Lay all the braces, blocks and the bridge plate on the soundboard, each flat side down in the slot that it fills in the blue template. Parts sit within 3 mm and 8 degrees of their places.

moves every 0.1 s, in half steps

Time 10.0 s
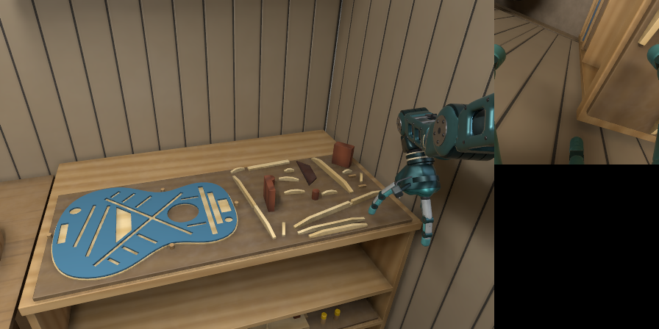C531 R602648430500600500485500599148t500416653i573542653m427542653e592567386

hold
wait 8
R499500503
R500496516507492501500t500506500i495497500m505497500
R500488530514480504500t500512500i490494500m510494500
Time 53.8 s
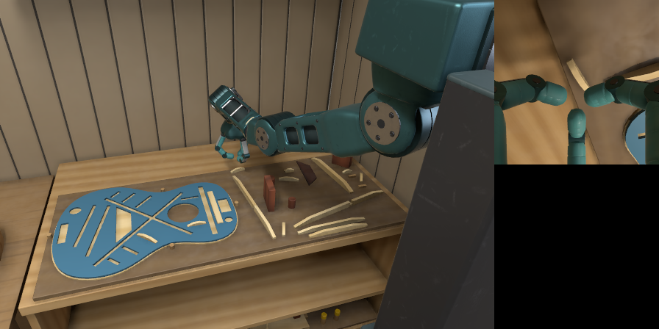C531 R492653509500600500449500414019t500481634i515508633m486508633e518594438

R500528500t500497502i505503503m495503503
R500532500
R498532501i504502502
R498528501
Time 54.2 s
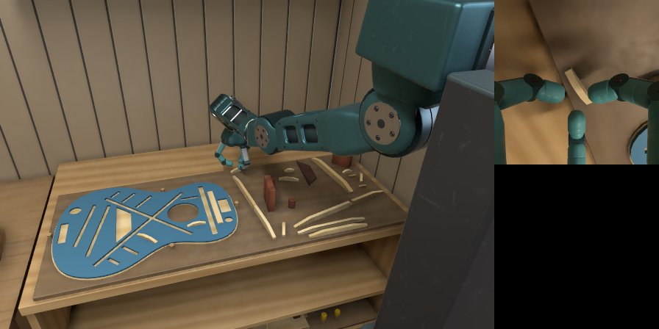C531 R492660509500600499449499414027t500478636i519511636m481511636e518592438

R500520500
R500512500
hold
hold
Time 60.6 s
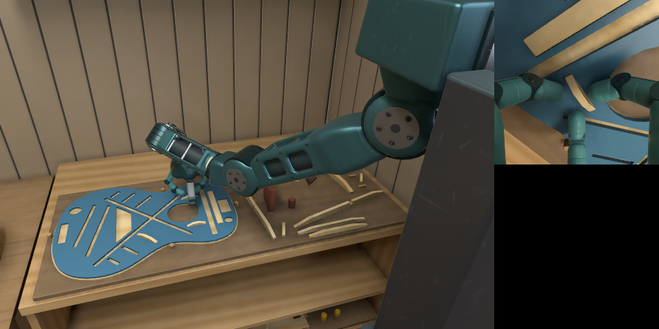C531 R458662469496600507430503428029t500477636i520512636m480511636e501604414

R501492502
R503478501
R516464505500502500500
R539456513498504501500
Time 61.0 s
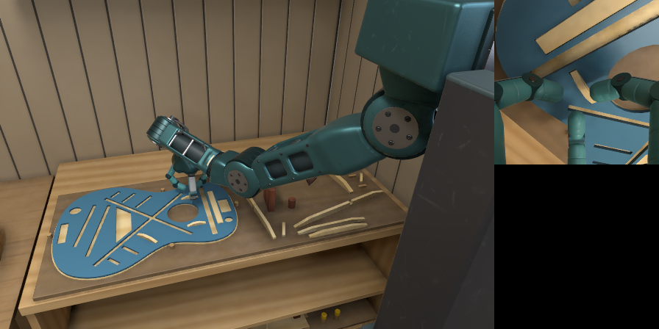C531 R459657469496600508430503429029t500477636i520512636m480511636e502605414

R570456523497508499500
R600458532497510499500
R621464536497512499500
R631470539496514497500
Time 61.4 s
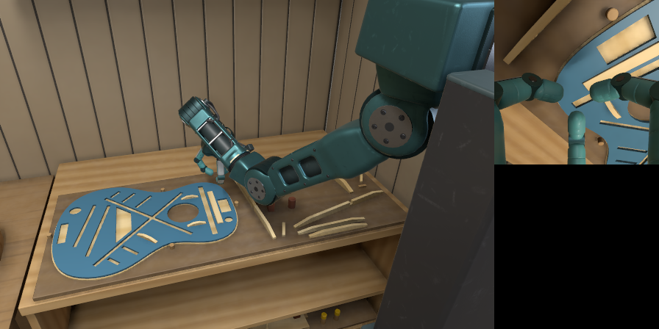C531 R479648476496600506425501434030t500477636i520512636m480512636e513612417

R635476542496514497500
R635480542496514497500
R637484541496514497500
R637488541496514497500
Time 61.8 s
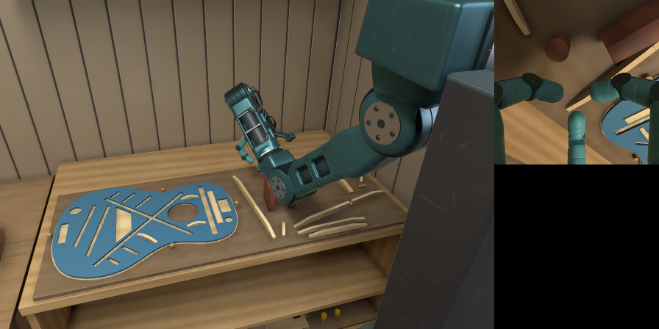C531 R509643484498600504418500442030t500477636i520512636m480512636e527617423

R638492542498514497500
R638494542498514497500
R635498542497514499500
R635504542497516499500
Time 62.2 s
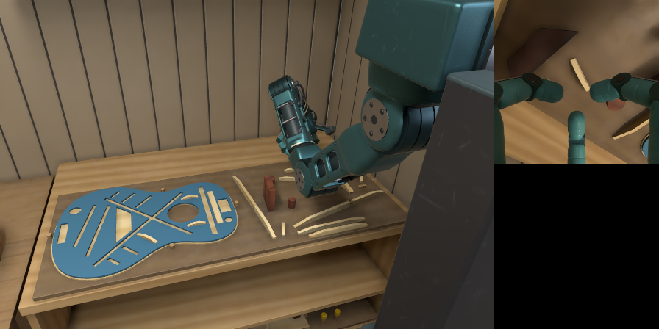C531 R543642494499600501412500453030t500477636i520512636m480512636e541617429

R629512538499514498500
R617518534499512498500
R592524526499510498500
R560530517499506498500
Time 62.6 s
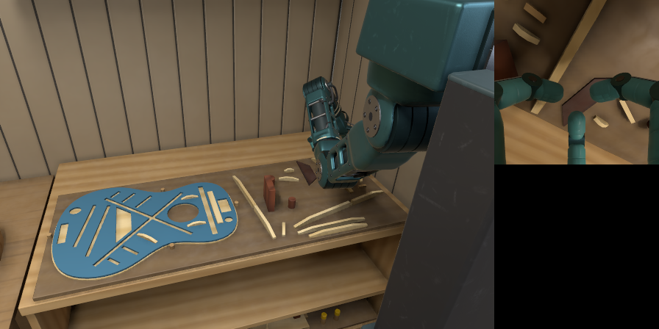C531 R566647501499600500408499460030t500477636i520512636m480512636e554615433

R530526509
R511514503
R500504500502502499500
hold
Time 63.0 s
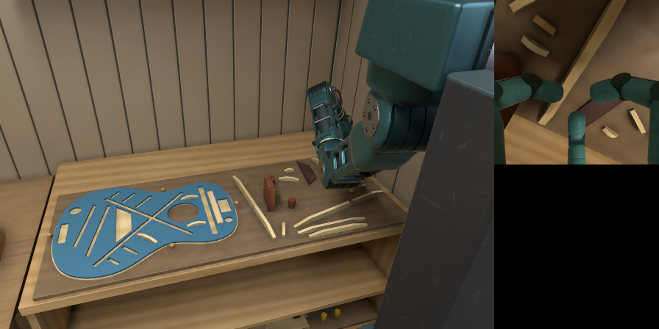C531 R569650502500600500408500461030t500477636i520512636m480512636e556615433

hold
R500508500
R499518503
R499530503
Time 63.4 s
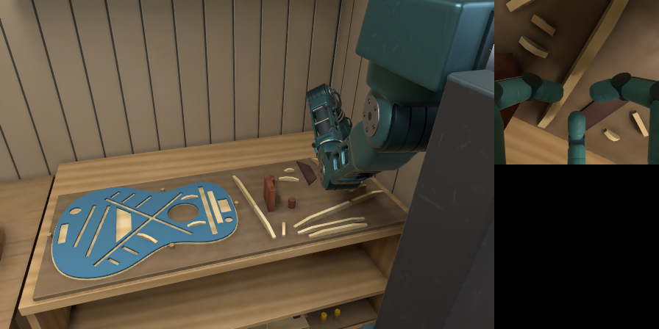C531 R569652502500600500408500461030t500477636i520512636m480512636e555615433

R499538503
R500540500
R500534500
R500524500
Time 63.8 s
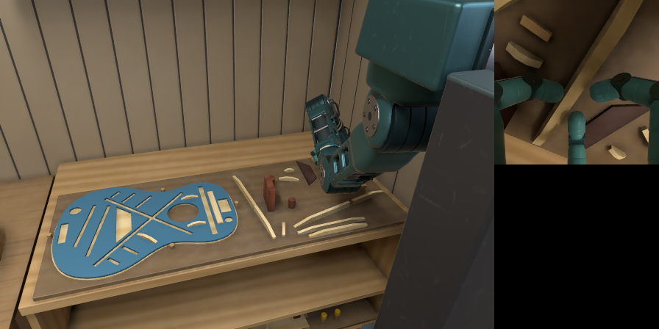C531 R569660502500600500408500462030t500477636i520512636m480512636e556617431

R500514500
R500508500
R500506500
hold
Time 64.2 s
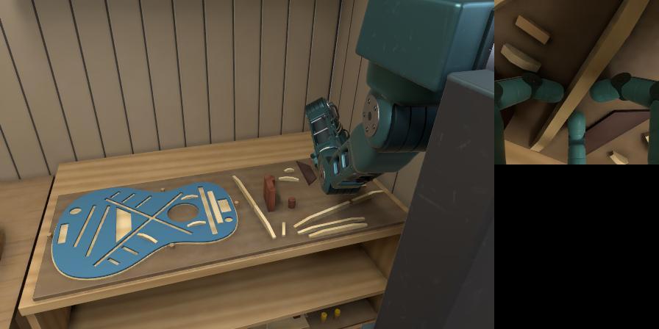C531 R569662502500600500408500461030t500477636i520512636m480512636e556617431

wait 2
Rt500505501i496498500m504498500
hold
Rt500505500i496498500m504497500
Rt500504500i496498500m504497500
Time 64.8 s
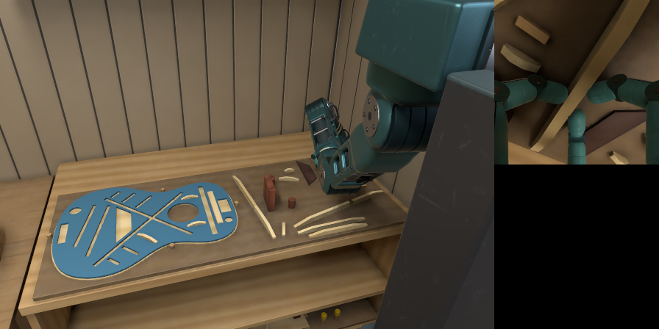C531 R569662502500600500408500461021t500481637i517510636m483510637e556617431

Rt500499500i496498500m504497500
Ri500500499m505497500
Ri501500499m505497499
Rm503498499
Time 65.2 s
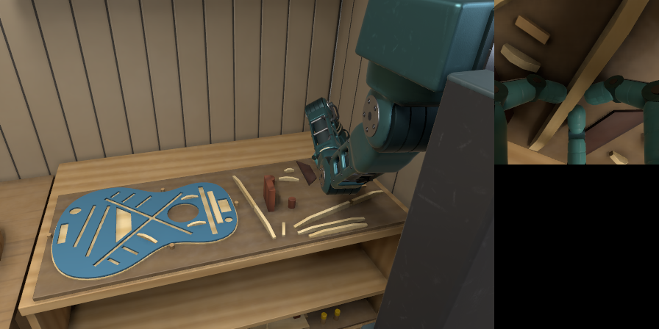C531 R569662502500600500408500461018t500480637i515509636m487507637e556617431

Rt500504498i495497498m503498497
Rt500508496i491495496m506496495
R500498500t500509494i489494493m509494492
R500494500i492495495
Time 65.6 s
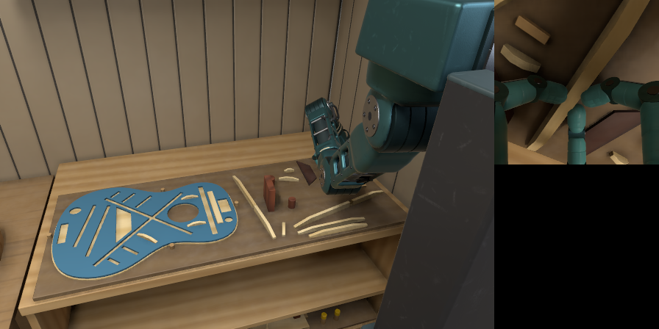C531 R569662502500600500408500461013t500481637i511507635m489506636e556617431

R498488501t500508495i494496496m508495494
R498484501t500509495i495497497m506496495
R500478500i496497497m505496496
R500472500
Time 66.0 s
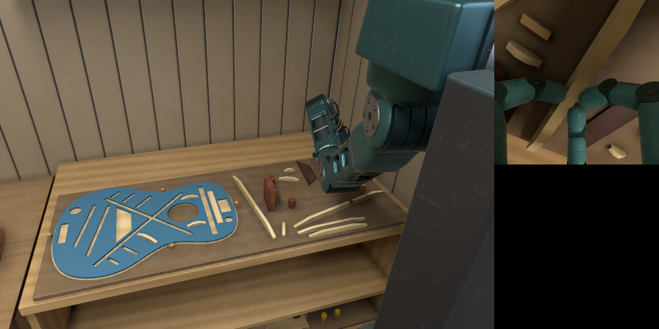C531 R568659502500600500408500461011t500480637i510506634m491505635e555617431

R500476500i497497497m505495496
Ri497497497m505495496
Ri497496497m504495496
Rt500510494i497496497m504495496
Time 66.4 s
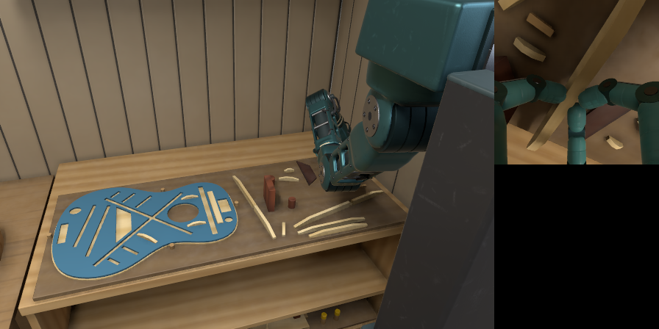C531 R568656502500600500408500461011t500480637i510506634m491505635e555616432

Ri497496497m504495496
R493492499502502503500i497496497m504494496
R479478500508508507500i497496497m503494496
R453466501519518517500i497496497m503494496
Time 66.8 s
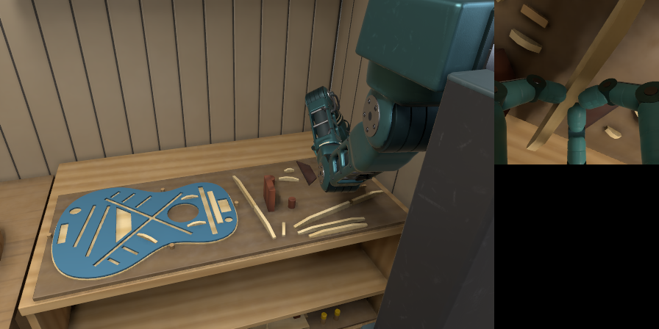C531 R566653502497600503407499464011t500480637i510506634m491505635e555616432

R423456501529528532500i498495497m503494496
R405452502536538544500i498495497m503494496
R397452500536546553500i498495497m503493496
R398456497532550558500i498495497m503493496
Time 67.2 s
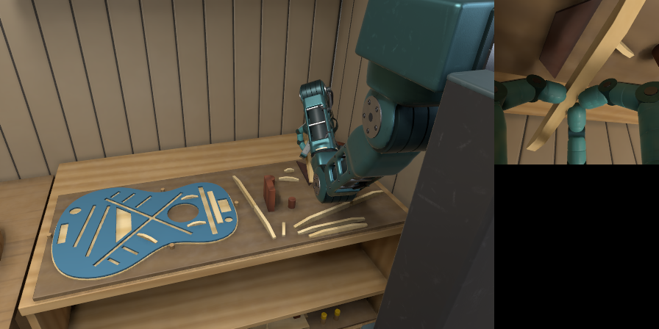C531 R544642504470588536405471491011t500480637i510506634m491505635e552620427

R398462493526550563500t500510493i498495497m502493496
R399470492520552565500i498495497m502493496
R404476492514552566500i498495497m502493496
R408480487505552566500i499495498m502493497
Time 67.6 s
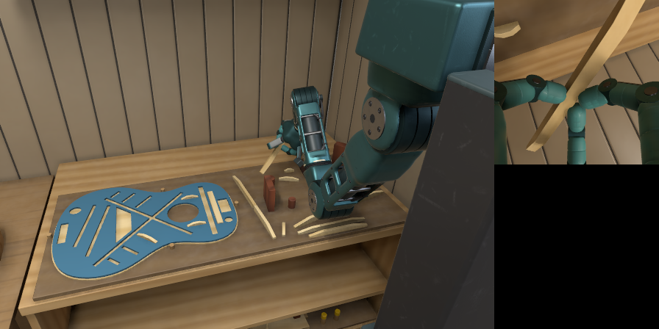C531 R522635503454562563431430518011t500480636i510506634m491505635e548626419

R412486482496552566500i499495498m502493497
R417492478486552565500i499495498m501493497
R419496474477552561500i499495498m501493497
R422500470468554557500i499495498m501493497
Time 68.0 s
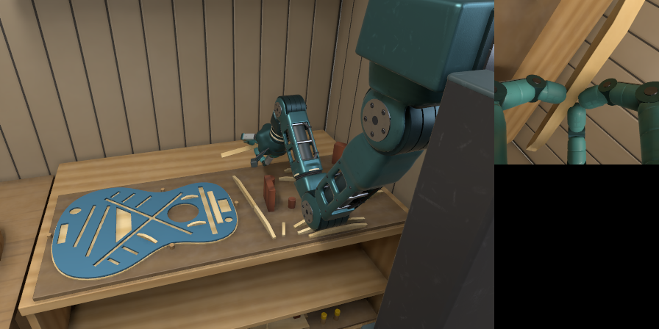C531 R504633498456549575481413546011t500480636i510506634m491505635e544628413

R426504466461554554500i499495498m501493497
R432508460455554548500i500494498m501493497
R439510456450552542500i500494498m501493497
R444512453444554536500i500494498m501493497
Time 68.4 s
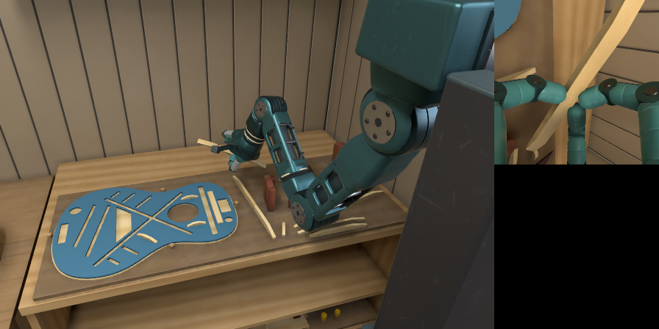C531 R489635489468562572533436570011t500480636i510506634m491505635e539627413

R451518449440556529500i500494498m501493497
R456522445438558521500t500511493i500494498m501493497
R461528442437562514500i500494498m501493497
R467534436438564507500i500494498m501493497
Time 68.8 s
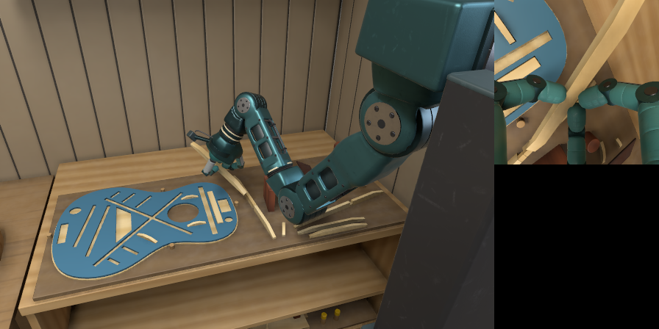C531 R480641476486587547572476566011t500480636i510506634m491505635e532624415

R470544430436564501500i500494498m501493497
R474548428439560497500i500494498m501493497
R478552428445554492500i500494498m501493497
R484548442460542490500i500494498m501493497
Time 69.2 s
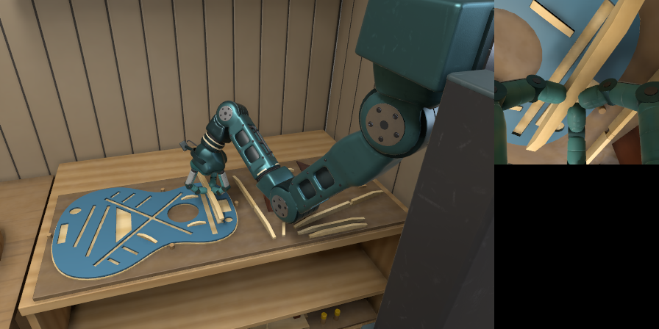C531 R475652459503600509593494535011t500480636i510506634m491505635e527622414

R492540465478524494500i500494498m501494497
R499526482490510499500i500494498m501494497
Ri500494498m501494497
R502502499i500494498m502494497
